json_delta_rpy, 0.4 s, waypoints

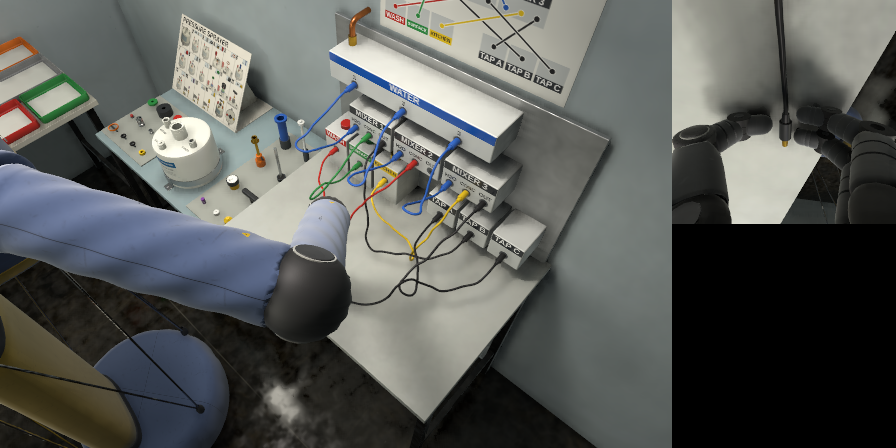R 580 -399 805, -4 11 -99, -96 -28 0, 26, tips 0 -25 159, 15 23 160, -15 23 160. Base. Camera 254 -969 1961, 35 49 -80, 76 -64 -6

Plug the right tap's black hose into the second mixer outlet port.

{"arm": {"position": {"x": 0.6, "y": -2.1, "z": -0.4}, "rotation": {"roll": 0.1, "pitch": -0.1, "yaw": 0.0}, "grip": 0.10, "thumb": {"thumb_x": 0.0, "thumb_y": 5.0, "thumb_z": 0.0}, "index": {"index_x": 0.0, "index_y": -5.0, "index_z": 0.0}, "middle": {"middle_x": 0.0, "middle_y": -5.0, "middle_z": 0.0}}}
